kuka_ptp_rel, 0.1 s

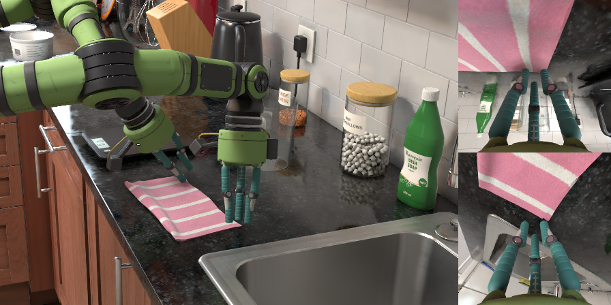R joints 104 20 -126 53 -71 89 -128, 583 -267 32, -13 -28 -95, 40 86 -31, 24. L joints 111 1 -122 92 -107 62 -46, 559 -29 21, 56 5 -83, -49 83 -28, 23. Torso joints 704. Camera 127 -1284 594, 36 85 -37, 92 -38 3

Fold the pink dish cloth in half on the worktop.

R: PTP_REL {A1 -0.44, A2 -0.87, A3 1.61, A4 -1.45, A5 1.97, A6 1.11, A7 0.11}
L: PTP_REL {A1 1.05, A2 0.03, A3 0.85, A4 0.62, A5 1.02, A6 0.81, A7 -0.19}
L: GRIP(23.7)
